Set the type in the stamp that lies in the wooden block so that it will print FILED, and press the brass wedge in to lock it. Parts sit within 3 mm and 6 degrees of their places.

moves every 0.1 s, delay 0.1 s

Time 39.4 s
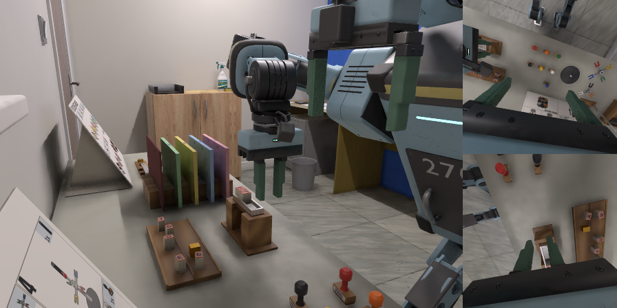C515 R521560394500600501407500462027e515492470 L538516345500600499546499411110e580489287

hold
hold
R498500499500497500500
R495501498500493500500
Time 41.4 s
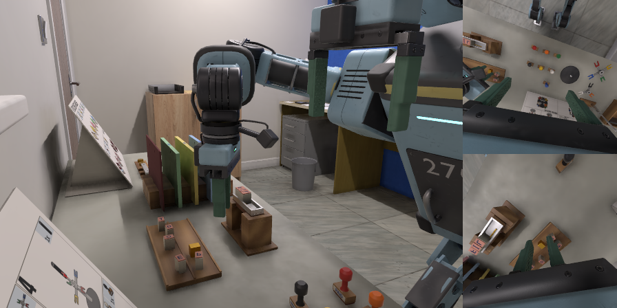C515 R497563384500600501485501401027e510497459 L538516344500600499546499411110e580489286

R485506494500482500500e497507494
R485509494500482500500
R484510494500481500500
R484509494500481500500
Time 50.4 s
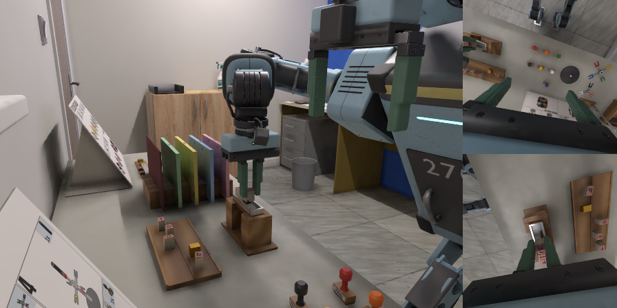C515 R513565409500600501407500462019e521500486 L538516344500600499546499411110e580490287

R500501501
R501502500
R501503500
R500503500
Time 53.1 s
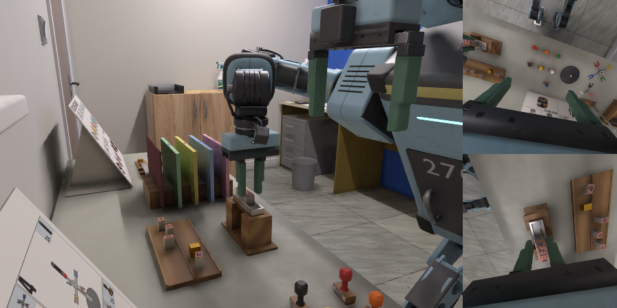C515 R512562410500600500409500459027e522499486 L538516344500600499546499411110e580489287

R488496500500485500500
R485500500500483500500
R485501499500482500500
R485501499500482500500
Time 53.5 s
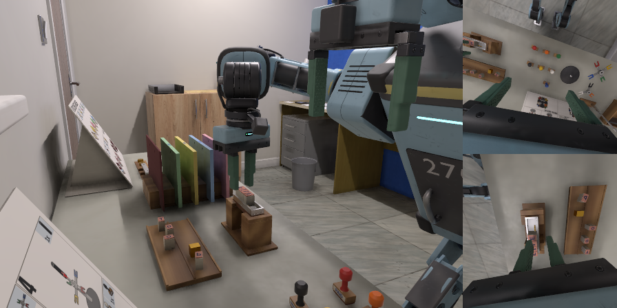C515 R507560409500600500420500440027e521499485 L538516344500600499546499411110e580489287

R485501498500483500500
R484501499500483500500
R484501499501482500500e496504496
R485502499500482500500
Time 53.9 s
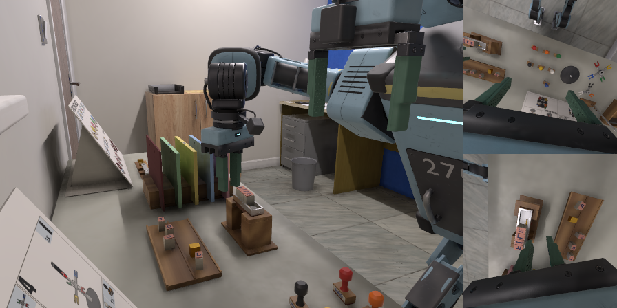C515 R500561409500600500438500421027e520500483 L538516344500600499546499411110e580489287

R485502499500483500500
R485501499500483500500
R485500499500482500500
R485501499500482500500
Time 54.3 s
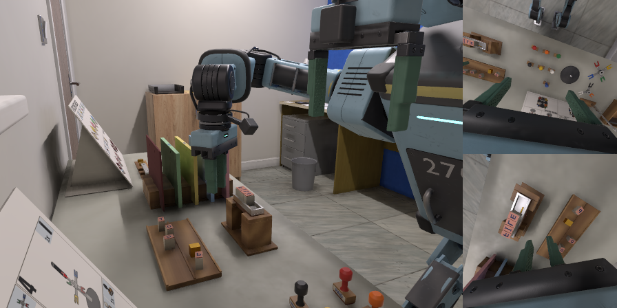C515 R494561408500600501461501408027e518500481 L538516344500600499546499411110e580489286

R485502499500483501500
R485503499500483501500
R485504499500483500500
R484507499500483500500
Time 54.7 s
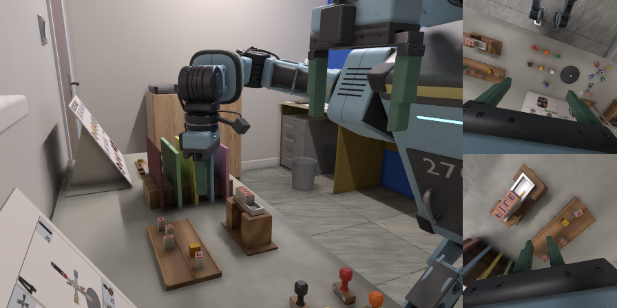C515 R487562408500600501487501401027e517501479 L538516344500600499546499411110e580489286

R483509499500483500500
R483510499500482500500e495507493
R483510498500482500500e495508493
R483512499500483501500
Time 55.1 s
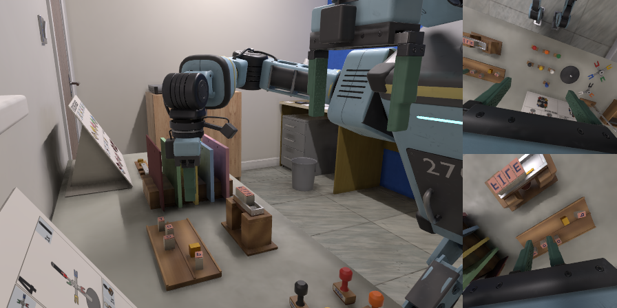C515 R480566408500600501513501401027e515503476 L538516344500600499546499411110e580489286

R483512499500483501500
R484515499500483500500
R485517498500484500500
R490519499500489500500
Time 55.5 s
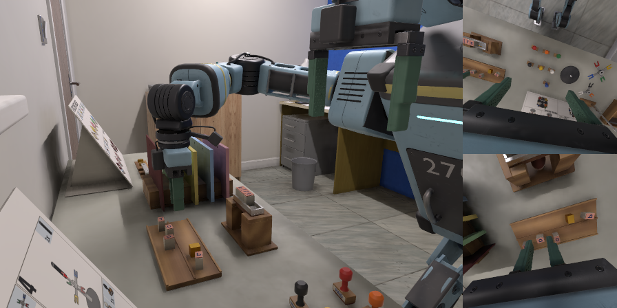C515 R473572407500600501538501407027e513505472 L538516344500600499546499411110e580489286

R495519499500495500500
R499515500
R500509500
R500505500500500501500
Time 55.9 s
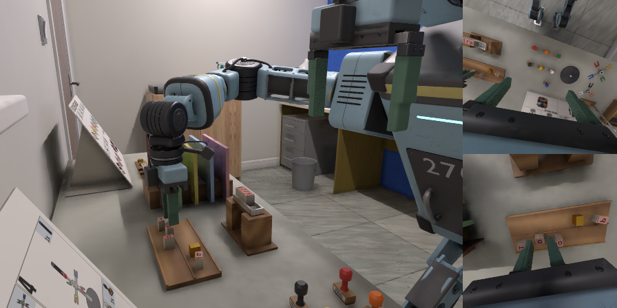C515 R471579407500600501545501411027e512508470 L538516344500600499546499411110e580489286

R500503500
R500502500
R500501500
hold
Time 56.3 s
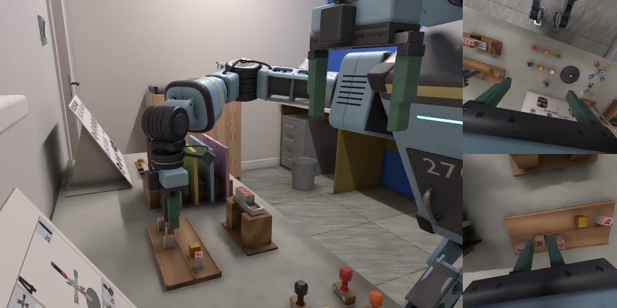C515 R471581407499600501545501411027e512508470 L538516344500600499546499411110e580489286

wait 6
R499501500
hold
R499502500500501500500
R499502501
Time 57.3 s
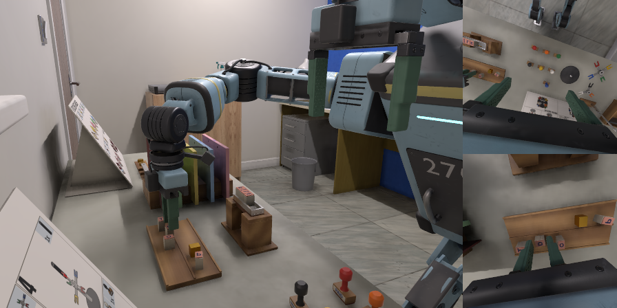C515 R471581407499600501544501410027e512508470 L538516344500600499546499411110e580489286

R499504501
R499505500
R500505500
R501505500
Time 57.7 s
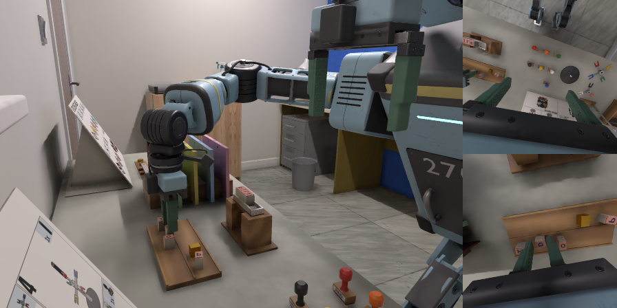C515 R471583407499600501544501410027e511509470 L538516344500600499546499411110e580489286

R501504500
R500503500
R500502500
hold
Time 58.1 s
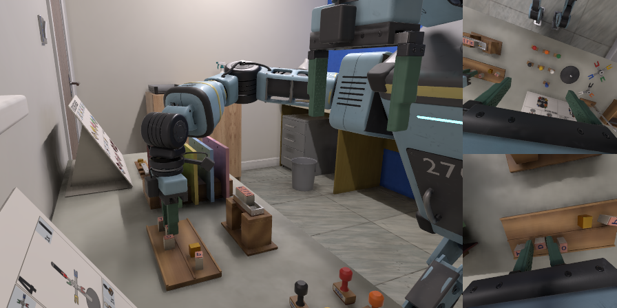C515 R471584407499600501544501410027e511509470 L538516344500600499546499411110e580489286

hold
hold
R500500500500500500473
hold
hold
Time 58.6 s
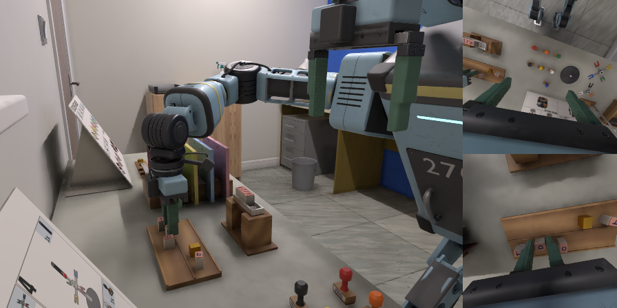C515 R471584407499600501544501410020e511509470 L538516344500600499546499411110e580489286

hold
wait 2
R500495500
R500489500
R500482499e501496502
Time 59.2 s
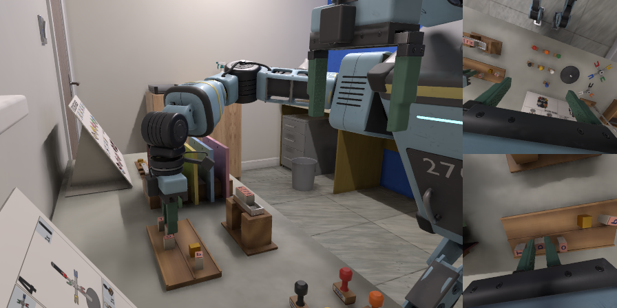C515 R471582407499600501544501410019e511508470 L538516344500600499546499411110e580489286

R501478500500501500500e502494503
R505476500500506500500e503492505
R510478500500511500500
R514484500500515500500
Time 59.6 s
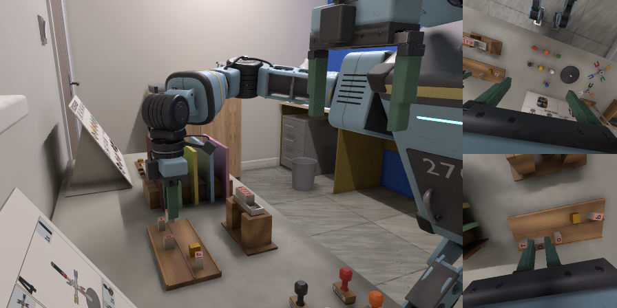C515 R473572407499600501536501407019e513505472 L538516344500600499546499411110e580489286

R515489501500517499500
R515491501500518499500
R515491500500518500500
R515490500500518500500
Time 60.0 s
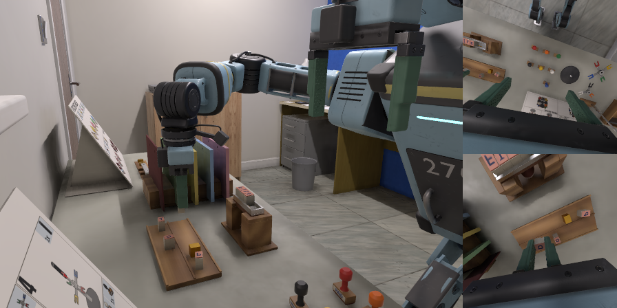C515 R479568407499600501511501401019e515503475 L538516344500600499546499411110e580489286

R515490499500518500500
R515491499500518500500
R515492500500518500500e503500506
R514491500500517500500
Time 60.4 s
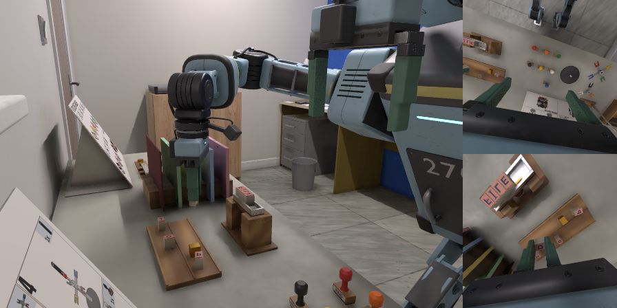C515 R486564407499600501484501401019e516501478 L538516344500600499546499411110e580489286

R514492500500518499500
R515491500500518500500
R516493500500518500500
R517495500500518500500
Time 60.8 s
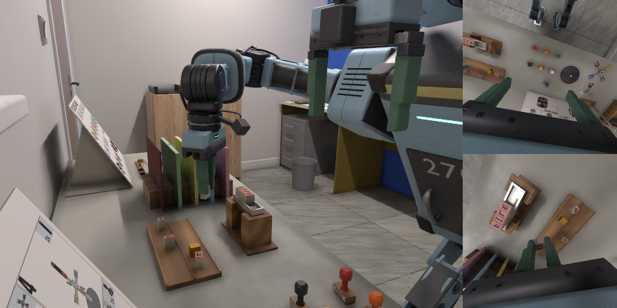C515 R492560407499600501458500409019e518499480 L538516344500600499546499411110e580489286

R517497499500517499500
R518498499500517499500
R520500499500518500500
R519500499500518500500
